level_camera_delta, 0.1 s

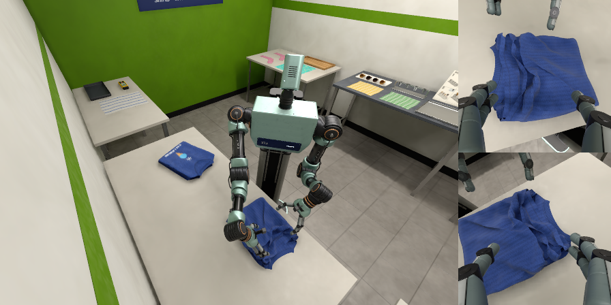R 145 969 463, 53 82 23, 20 14 -97, 113, tips 0 -66 146, 12 64 147, -12 64 147. L 285 966 567, -57 82 -11, -42 -18 89, 119, tips 0 69 145, 12 -68 146, -12 -67 147. Base. Camera 1895, 0 67 75, 100 0 0

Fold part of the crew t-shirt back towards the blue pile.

R498500501500500500501t500500500i500500500m500500500 L498500501500500500499t500500500i500500500m500500500 B509511500
